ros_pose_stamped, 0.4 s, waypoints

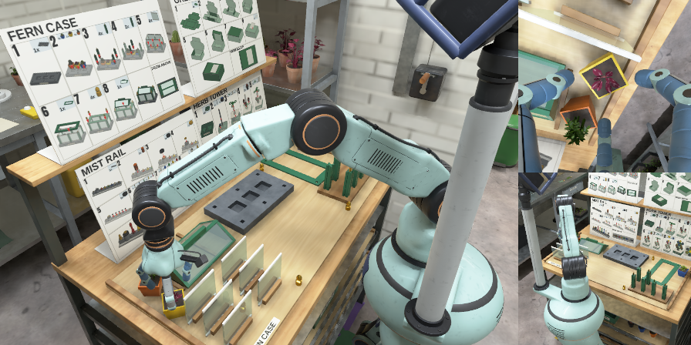R 451 435 95, 0 0 -100, 18 98 0, 75, tips 0 -46 147, 40 23 147, -40 23 147. Base. Camera -25 793 810, 44 -69 -57, -84 -54 0
pose: {position: {x: 0.4515, y: 0.4347, z: 0.0951}, orientation: {x: -0.092, y: -0.996, z: 0.000, w: 0.000}}
gripper: {position: 0.0754}
thumb: {thumb_x: 0.0000, thumb_y: -0.0460, thumb_z: 0.1467}
index: {index_x: 0.0396, index_y: 0.0227, index_z: 0.1465}
middle: {middle_x: -0.0395, middle_y: 0.0226, middle_z: 0.1465}
base: {forward: 0.0000, left: 0.0000, turn_left: 0.000}

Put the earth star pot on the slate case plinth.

pose: {position: {x: 0.4477, y: 0.4322, z: 0.0778}, orientation: {x: -0.096, y: -0.995, z: 0.000, w: 0.000}}
gripper: {position: 0.0760}
thumb: {thumb_x: 0.0000, thumb_y: -0.0462, thumb_z: 0.1467}
index: {index_x: 0.0399, index_y: 0.0228, index_z: 0.1465}
middle: {middle_x: -0.0399, middle_y: 0.0227, middle_z: 0.1465}
